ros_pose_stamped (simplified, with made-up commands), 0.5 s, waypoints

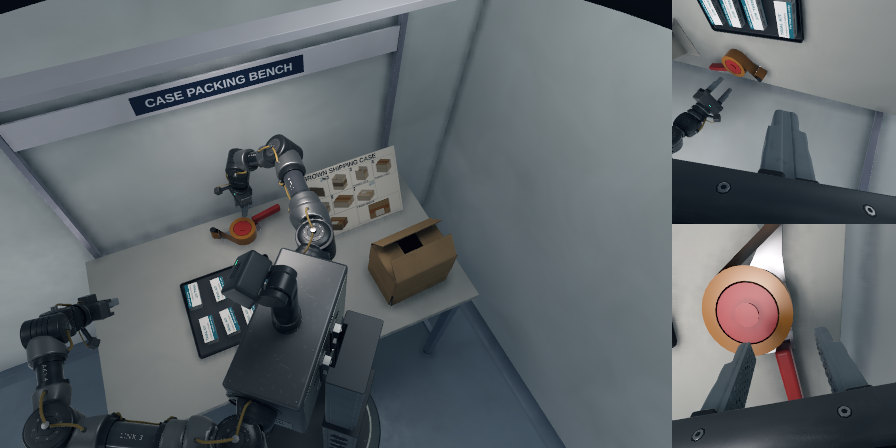R 507 -581 124, 9 11 -99, 77 -64 0, 55. L 618 2 380, -1 -66 -75, 90 31 -29, 0. Base. Camera -155 349 1649, 15 -53 -83, -96 -29 2
right_pose: {position: {x: 0.5074, y: -0.5807, z: 0.1239}, orientation: {x: -0.903, y: -0.425, z: -0.062, w: 0.029}}
right_gripper: {position: 0.0547}
left_pose: {position: {x: 0.6183, y: 0.0024, z: 0.3801}, orientation: {x: 0.503, y: 0.790, z: -0.301, w: 0.182}}
left_gripper: {position: 0.0000}
base: {forward: 0.0000, left: 0.0000, turn_left: 0.000}

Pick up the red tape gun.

right_pose: {position: {x: 0.4653, y: -0.6161, z: 0.0651}, orientation: {x: -0.887, y: -0.421, z: 0.173, w: -0.084}}
left_pose: {position: {x: 0.6187, y: 0.0021, z: 0.3798}, orientation: {x: 0.503, y: 0.790, z: -0.301, w: 0.182}}
base: {forward: -0.0001, left: 0.0000, turn_left: 0.000}
